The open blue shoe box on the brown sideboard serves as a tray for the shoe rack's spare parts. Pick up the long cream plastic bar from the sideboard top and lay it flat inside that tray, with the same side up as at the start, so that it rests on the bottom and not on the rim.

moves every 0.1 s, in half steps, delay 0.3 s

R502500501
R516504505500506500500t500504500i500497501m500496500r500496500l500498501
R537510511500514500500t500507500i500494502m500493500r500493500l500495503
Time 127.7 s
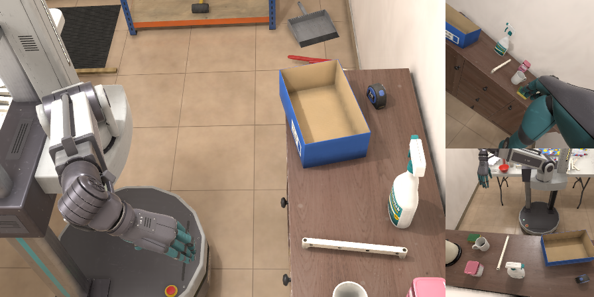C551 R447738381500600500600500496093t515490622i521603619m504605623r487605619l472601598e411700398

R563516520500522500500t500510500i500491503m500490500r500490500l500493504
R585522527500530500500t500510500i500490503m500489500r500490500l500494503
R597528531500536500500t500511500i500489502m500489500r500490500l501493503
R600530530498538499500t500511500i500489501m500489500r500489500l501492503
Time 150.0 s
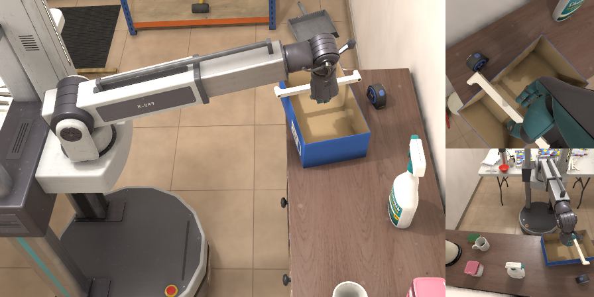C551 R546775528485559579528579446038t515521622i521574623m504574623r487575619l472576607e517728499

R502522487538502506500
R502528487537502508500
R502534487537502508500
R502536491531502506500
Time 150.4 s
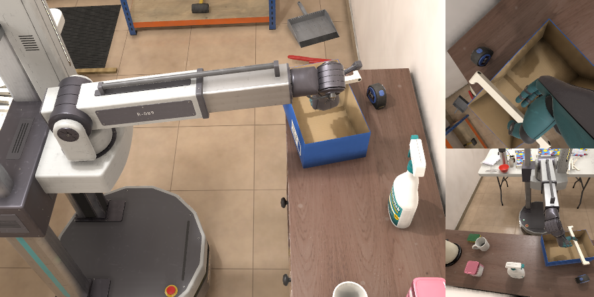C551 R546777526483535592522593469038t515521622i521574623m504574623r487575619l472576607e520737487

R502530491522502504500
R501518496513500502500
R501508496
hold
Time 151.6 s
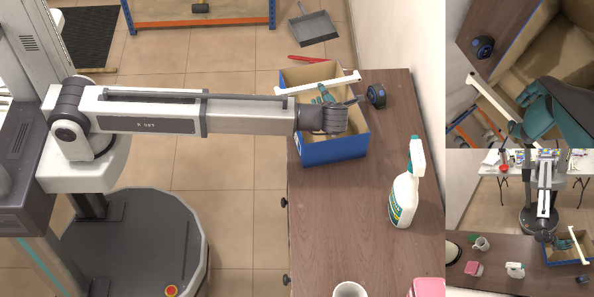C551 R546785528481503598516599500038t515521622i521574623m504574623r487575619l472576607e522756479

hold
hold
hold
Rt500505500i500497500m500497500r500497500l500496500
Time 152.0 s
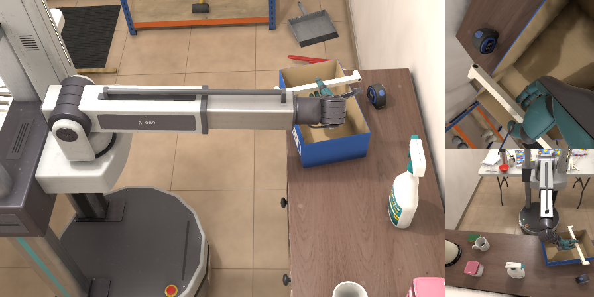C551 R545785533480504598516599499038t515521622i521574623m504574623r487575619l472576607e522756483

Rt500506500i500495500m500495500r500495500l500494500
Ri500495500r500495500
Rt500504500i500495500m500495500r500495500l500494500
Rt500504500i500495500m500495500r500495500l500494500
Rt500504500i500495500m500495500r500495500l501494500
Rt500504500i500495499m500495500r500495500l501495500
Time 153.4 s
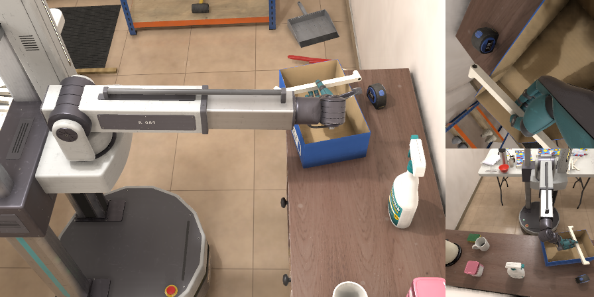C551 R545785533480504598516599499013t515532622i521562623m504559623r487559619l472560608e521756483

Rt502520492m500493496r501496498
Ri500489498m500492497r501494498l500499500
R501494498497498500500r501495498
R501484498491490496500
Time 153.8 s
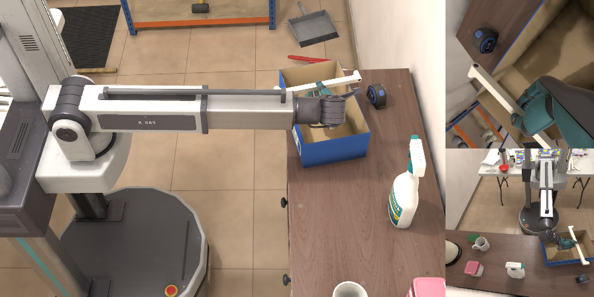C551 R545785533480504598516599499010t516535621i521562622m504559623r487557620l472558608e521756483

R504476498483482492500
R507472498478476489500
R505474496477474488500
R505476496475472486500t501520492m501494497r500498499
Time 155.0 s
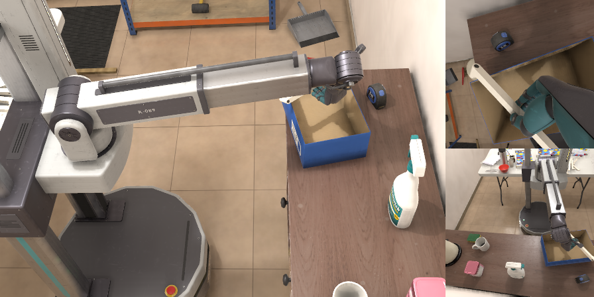C551 R546777531450543576540589477010t516535622i521561622m504558623r488555619l472557608e532734496

R502494497480472480500
R501494496481474478500
R501494496482474477500
R499494494485472476500t500520492r500499500
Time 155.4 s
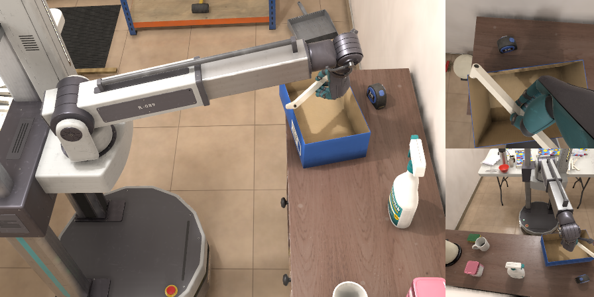C551 R546776529443562554558577473010t516535622i521561622m504558623r488555619l472557608e531728503

R500496493485472476500
R499496494486472475500
R499496494488472473500r501497499
R499496494489472474500
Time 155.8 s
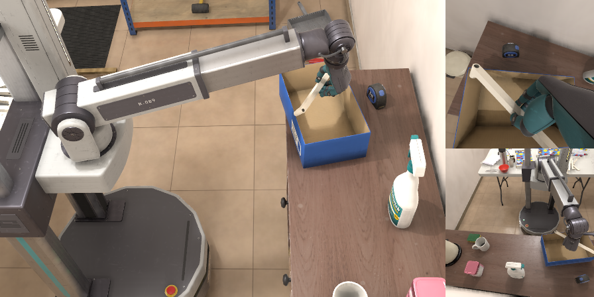C551 R546775528446577534575562478010t516535622i521561622m504558623r488555619l472557608e527725509

R498498493490474473500
R498498493493474472500
R498496493493472472500
R499496492493472472500
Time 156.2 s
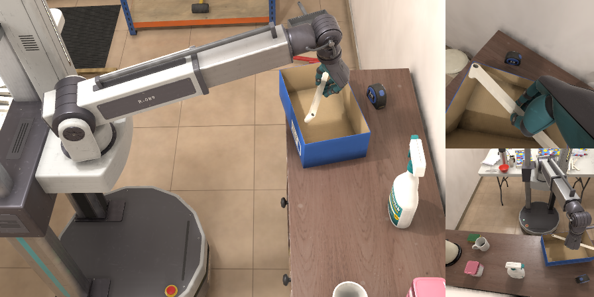C551 R547775526457589516589545490010t516535622i521560622m504558623r488556619l472557608e519723512

R499498492496472472500
R497498490499474472500
R497498490499474472500
R497498490500472470500
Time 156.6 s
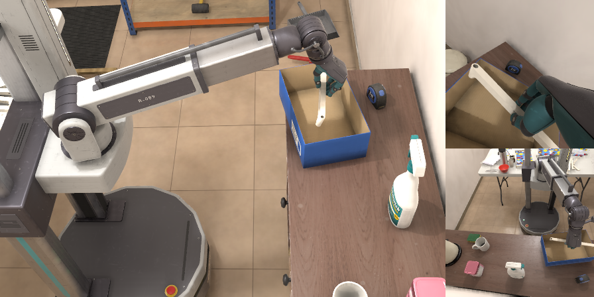C551 R547775525473596504596526507010t516535622i521560622m504558623r488556619l472557608e509724512

R497500490501476476500
R499500492502482481500
R501500496501488488500
R500500497
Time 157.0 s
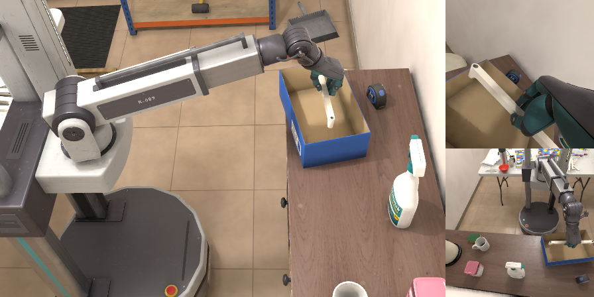C551 R547774523494600500596506526010t516535622i521560622m504558623r488556619l472557608e500728507

hold
R501500498501500498500
R501500498
hold
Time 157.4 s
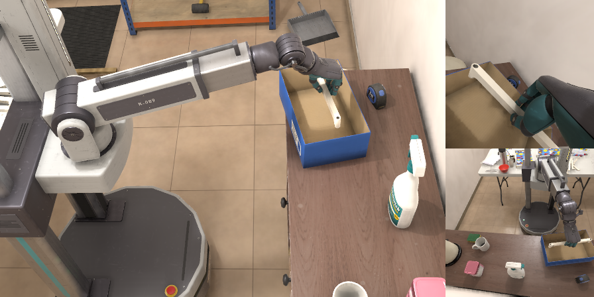C551 R547774522503600500594497535010t516535622i521560622m504558623r488556619l472557608e496730505

R501510498
R500530500502502501500
R498552499
R498572499502502501500
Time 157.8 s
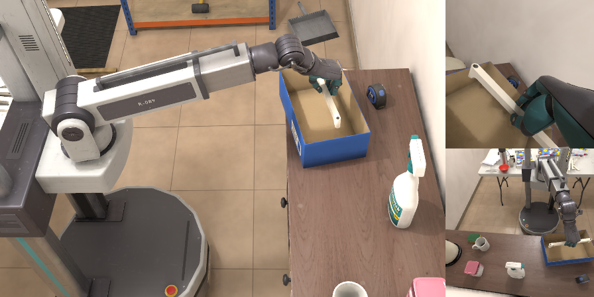C551 R547775522504600501593496535010t516535622i521560622m504558623r488556619l472557608e496730504

R498584499
R498588499500502500500
R498580499
R501566498
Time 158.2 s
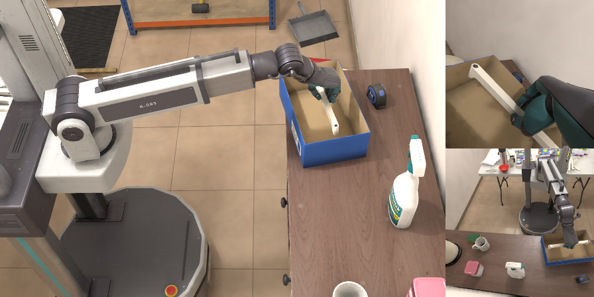C551 R547785523504600501594496534010t516535622i521560622m504558623r488556619l472557608e495738504

R501548498
R500532497
R500520497
R501514498
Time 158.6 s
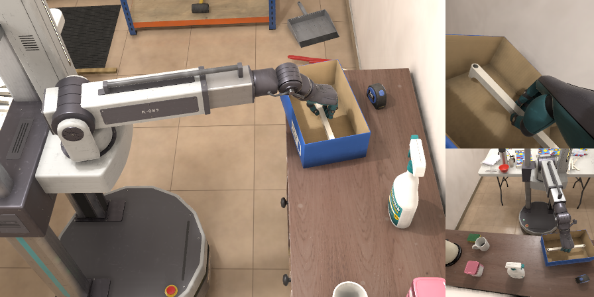C551 R547801523504600501594496533010t516535622i521560622m504558623r488556619l472557608e495752505

hold
R500502500
hold
hold
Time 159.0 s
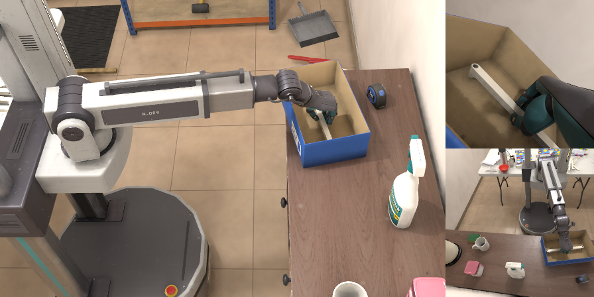C551 R546807523504600501594496533010t516535622i521560622m504558623r488556619l472557608e495757505

hold
Rt500510497i500496499m500497499r500499499
Rt500501500i500501500m500501500r500501500
Rt500499500l500501500
Rm500501500r500501500
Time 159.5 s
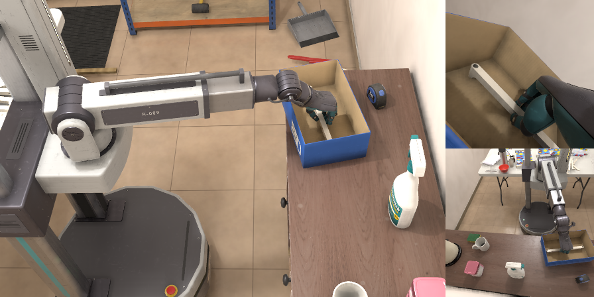C551 R546807523504600501594496533010t516535622i521560622m504558623r488556619l472557608e495757505

Rt500499500i500501500m500501500r500501500l500502500
Rr500502500l500502500
Rt500495500i500505501m500505500r500505500l500505500
Rt500493500i500508500m500509500r500509500l500508500
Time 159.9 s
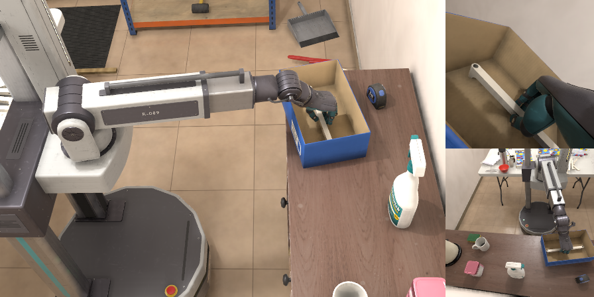C551 R546807523504600501594496533013t516532622i521562623m504560623r488557619l472558608e495757505

Rt500490500i500510500m500511500r500509500l500513500
Rt499490500i500510500m500511500r500513500l500513500
Ri500506499r500511500l501509500
Rm500504500l500506499
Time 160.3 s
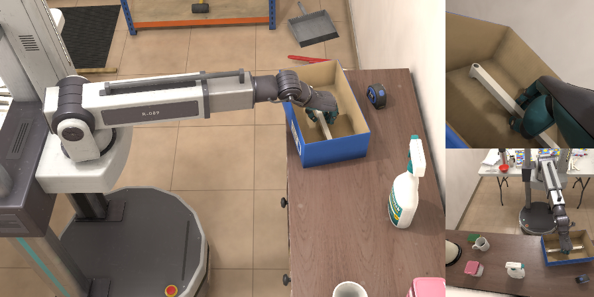C551 R546807523504600501594496533025t516527622i521568624m504567623r488564619l472565608e495757505

hold
hold
Rl500501500
hold
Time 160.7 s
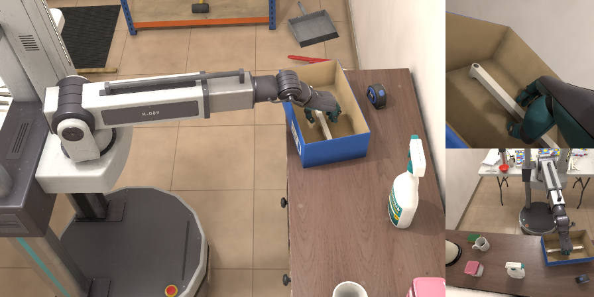C551 R546807523504600501594496533042t515519622i521576623m504576623r488576619l473577607e495757505

R501490498
R501476498
R501452498503500500500
R501424498
R502404497
R502400497
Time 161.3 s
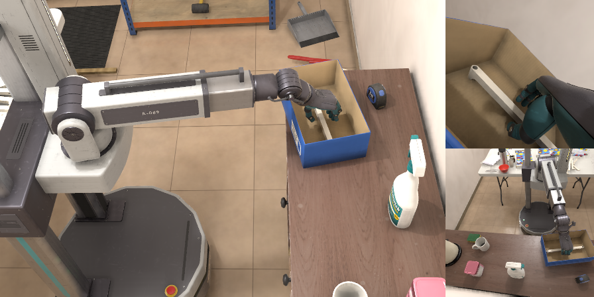C551 R546805523504600501594496533042t515519622i521576623m504576623r488577619l472578607e495755505

R501400498
R501400498
R501412498
R501432498
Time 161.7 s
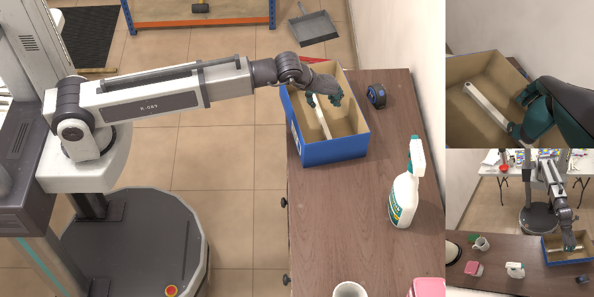C551 R546789523504600502594495533042t515519622i521576623m504576623r488577619l472578607e495740504

R501456498
hold
hold
hold
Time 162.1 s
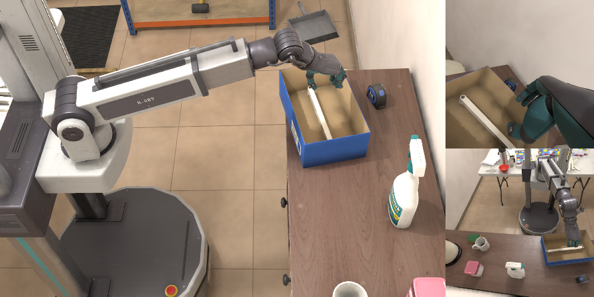C551 R546768523504600502594495533042t515519622i521576623m504576623r488577619l472578607e495725504

hold
hold
hold
hold
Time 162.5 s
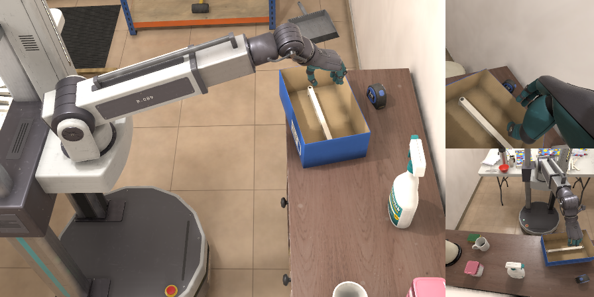C551 R546766523504600502594496533042t515519622i521576623m504576623r488577619l472578607e495723504

hold
hold
hold
hold
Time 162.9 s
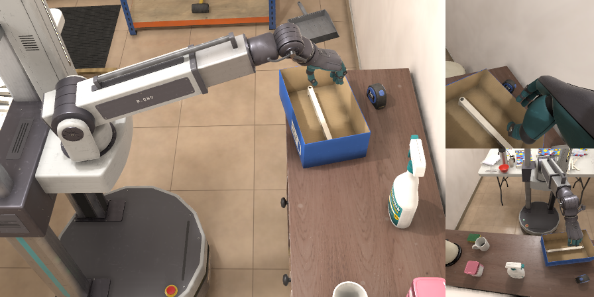C551 R546766523504600502594496533042t515519622i521576623m504576623r488577619l472578607e495723504

hold
hold
hold
hold
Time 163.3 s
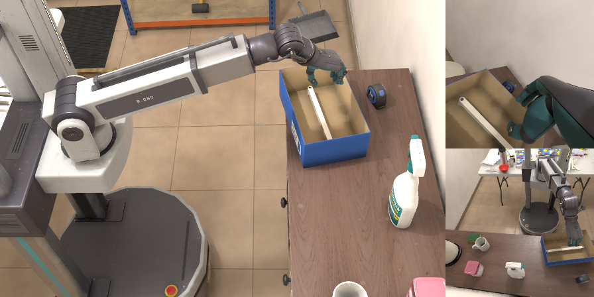C551 R546766523504600502594496533042t515519622i521576623m504576623r488577619l472578607e495723504

done
